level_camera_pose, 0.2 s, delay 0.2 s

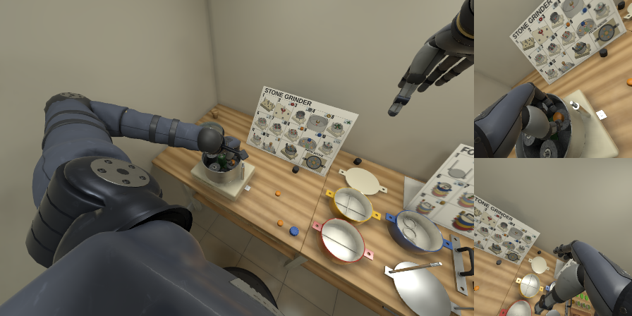R 319 194 308, 0 100 0, 64 0 77, 96, tips 15 -12 123, 21 106 124, 4 106 125, -13 107 122, -28 104 102. L -17 552 430, 0 100 0, -47 0 -88, 8, tips 15 -30 124, 15 -63 126, 7 -43 74, -10 -40 66, -21 -39 59. Base. Head 40 52. Camera 711, 0 78 62, 100 0 0
R580548327500600500564500577096t500500500i500500500m500500500r500500500l500500500 L496638358500600500453500412008t500500500i500500500m500500500r500500500l500500500 B500500500 E500500

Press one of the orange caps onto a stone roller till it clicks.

L496638358500600500453500412000t500494500i502510500
